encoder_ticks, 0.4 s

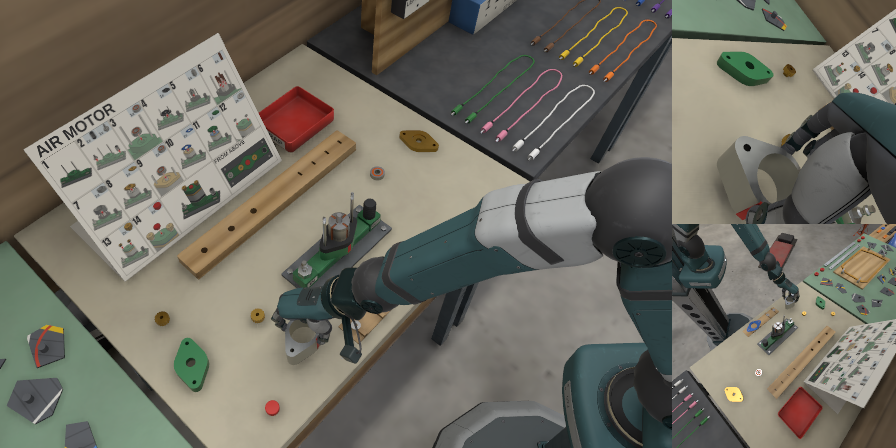R joints 21 25 121 -4 2, 558 -172 69, 3 1 -100, 93 -38 2, 33, tips 15 13 125, 16 79 125, 6 44 64. Torso joints 630. Base. Camera 514 238 964, -2 -58 -82, -100 3 0
2285,2328,3423,2005,2068,33,15,13,125,16,79,125,6,44,64,630,0,0,2048

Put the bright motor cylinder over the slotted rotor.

2365,2234,3391,2122,2053,18,17,41,119,18,51,119,6,45,63,630,0,0,2048
